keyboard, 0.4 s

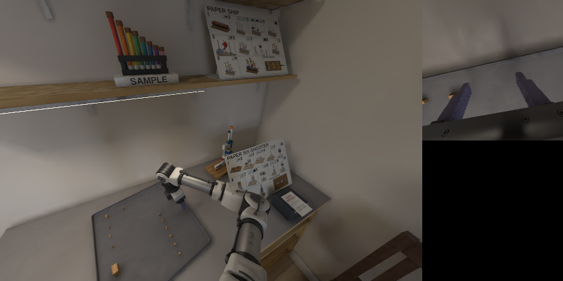R -159 638 450, 12 99 10, 63 0 -78, 76. Base. Head 0 31. Camera 692, 0 52 85, 100 0 0

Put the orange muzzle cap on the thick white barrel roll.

> d1 f19 w2
